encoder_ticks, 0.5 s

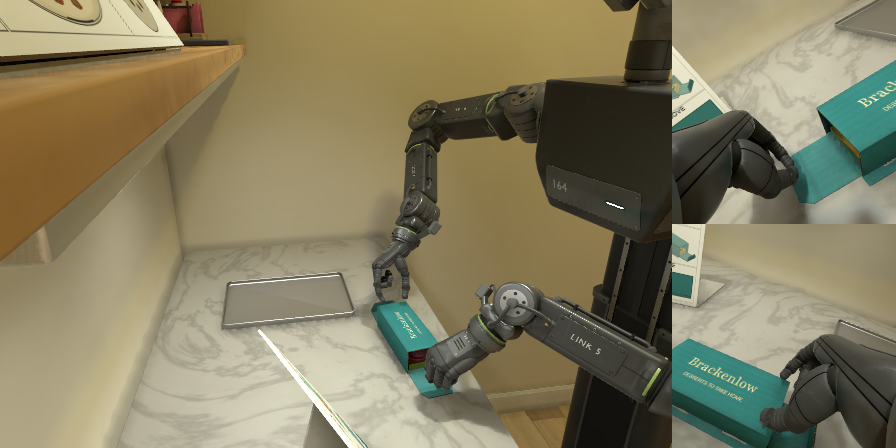R joints 48 78 -95 129 3 -32 110, 379 -213 896, 3 46 -89, 100 -7 0, 24, tips 13 14 105, 13 64 105, 5 37 62, -8 34 55, -18 33 50. L joints 17 27 -61 117 1 -71 70, 392 4 853, -1 -25 -97, -100 7 0, 0, tips 13 -33 102, 14 -45 103, 5 -37 62, -8 -34 55, -18 -33 50. Torso joints 802. Base. Camera 768 563 1408, -30 -88 -37, -94 33 -2
2597,2940,968,3521,2079,1684,3298,24,13,14,105,13,64,105,5,37,62,-8,34,55,-18,33,50,2243,2360,1354,3384,2058,1235,2839,0,13,-33,102,14,-45,103,5,-37,62,-8,-34,55,-18,-33,50,802,0,0,2048

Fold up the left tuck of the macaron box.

2581,2888,939,3469,1979,1704,3399,24,13,14,105,13,64,105,5,37,62,-8,34,55,-18,33,50,2100,2205,1512,3359,1900,1118,2561,4,12,-27,104,13,-52,105,5,-37,63,-8,-34,55,-18,-32,50,802,0,0,2048
